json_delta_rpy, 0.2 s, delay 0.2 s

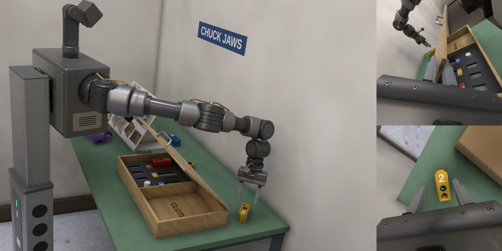R 521 -624 99, -14 -9 -99, -56 83 0, 56. L 365 -70 253, -3 -98 -18, -66 15 -74, 13. Base. Camera -556 -1457 880, 61 71 -35, 78 -62 12

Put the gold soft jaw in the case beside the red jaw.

{"right": {"position": {"x": 3.1, "y": 4.3, "z": -16.9}, "rotation": {"roll": -0.5, "pitch": 0.3, "yaw": -0.8}}}
